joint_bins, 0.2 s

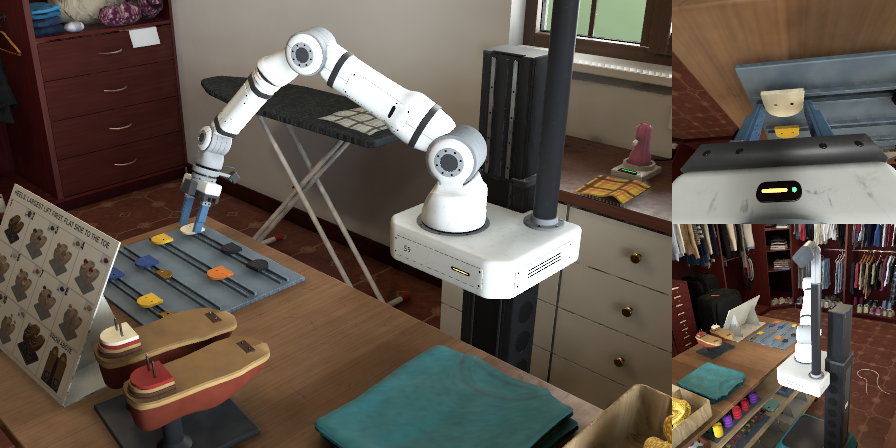R joints 67 54 83 37 39 -95, 403 -576 34, 42 0 -91, 0 100 0, 55. Torso joints 505. Base. Camera 1305 980 806, -61 -68 -41, -74 68 -2

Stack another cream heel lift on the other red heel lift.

128 128 128 128 128 128 29 128 128 128 128
